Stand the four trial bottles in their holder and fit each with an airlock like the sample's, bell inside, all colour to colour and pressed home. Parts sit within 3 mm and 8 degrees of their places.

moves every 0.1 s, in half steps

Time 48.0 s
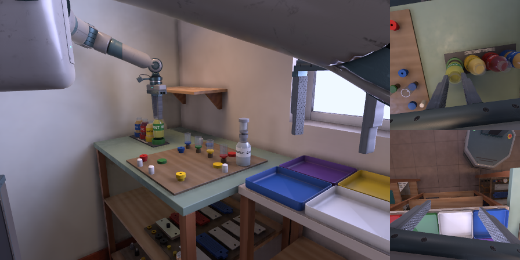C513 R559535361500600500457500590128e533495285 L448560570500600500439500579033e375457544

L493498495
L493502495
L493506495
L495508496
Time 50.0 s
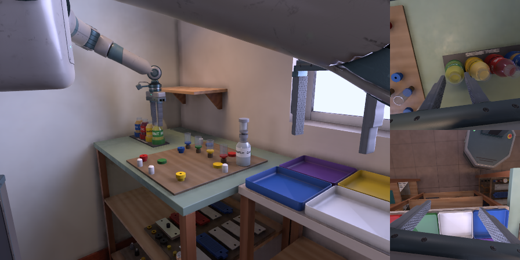C513 R559535361500600500457500590128e533495285 L447569570500600500439500579050e376460544

hold
L500468496
L504438491
L511414478
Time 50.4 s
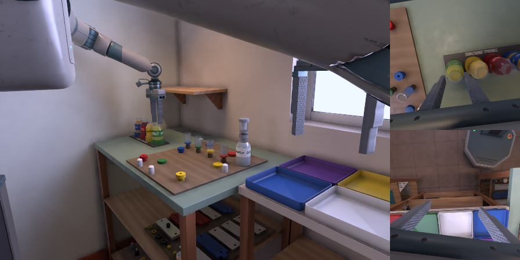C513 R559535361500600500457500590128e533495285 L447565570500600500439500579050e375459544

L520414462
Re501500502 L539444438e517480502
L557480416498500501505
L571508400
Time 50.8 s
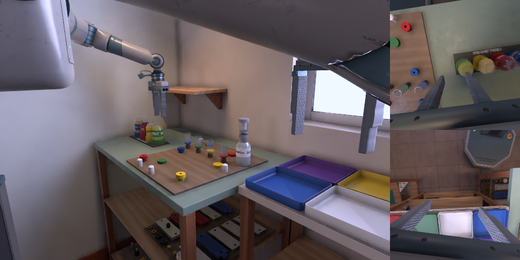C513 R558535361500600500457500590128e533494285 L454556560500600500439500579055e375456544

L576522392498502501497
L574532389
L575536391500500500500e597506506
L577542394e606506501
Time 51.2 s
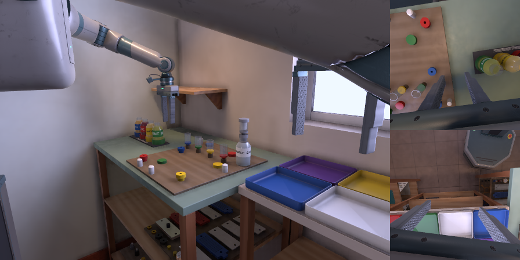C513 R559535361500600500457500590128e533494285 L466561543500600500439500579052e388456545

L575550400e610512497
L566568409e610526492
L555582422e599536489
L537588443499500498504e580540488
